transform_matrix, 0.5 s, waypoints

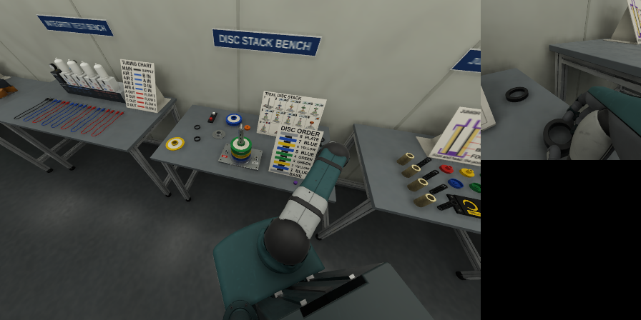R 500 -634 3, 61 -8 -79, -13 -99 0, 25, tips 16 19 107, 16 74 107, 6 44 68. Base. Camera 11 146 850, 58 -21 -79, -34 -94 0
matrix: 0.781 -0.127 0.612 0.500 -0.101 -0.992 -0.077 -0.634 0.617 -0.002 -0.787 0.003; gripper: 0.025; thumb: 0.016 0.019 0.107; index: 0.016 0.074 0.107; middle: 0.006 0.044 0.068
base: 0.000 0.000 0.000

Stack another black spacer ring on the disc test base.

matrix: 0.780 -0.119 0.614 0.517 -0.093 -0.993 -0.073 -0.645 0.618 0.000 -0.786 0.083; gripper: 0.011; thumb: 0.017 0.027 0.105; index: 0.017 0.067 0.106; middle: 0.006 0.045 0.062
